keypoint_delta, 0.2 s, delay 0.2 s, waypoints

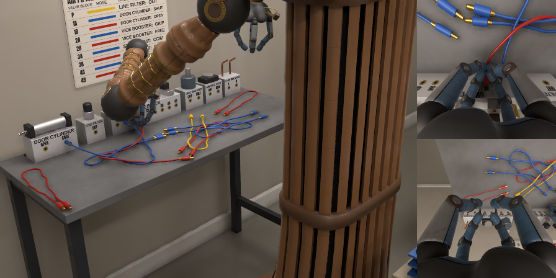R 151 491 2032, -8 99 8, -100 -8 4, 33, tips 0 -26 178, 26 0 179, 0 26 179, -26 0 179. L -296 719 1862, -8 99 9, -5 8 -100, 4, tips 0 14 180, 14 2 180, 5 -10 177, -9 3 177. Base. Camera 766, -2 40 92, 100 4 0

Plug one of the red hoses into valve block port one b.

R499500500504500500495499501t500500500i500500500m500500500r500500500 L503500498497501483499499517t500511500i508498497m496488500r486497501
